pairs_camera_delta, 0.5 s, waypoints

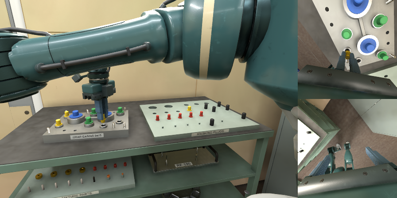R 583 -89 429, 1 96 29, 94 9 -33, 110. L -166 58 563, 1 96 29, 45 -26 86, 13. Base. Camera 292, -1 -96 -29

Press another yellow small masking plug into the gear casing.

R: position x=+0 y=+0 z=+0 | L: position x=+0 y=+25 z=+7 rotation rx=+0.1 ry=+0.1 rz=+0.0 grip=-13 | base forward=+0 left=+0 turn_left=+0.0
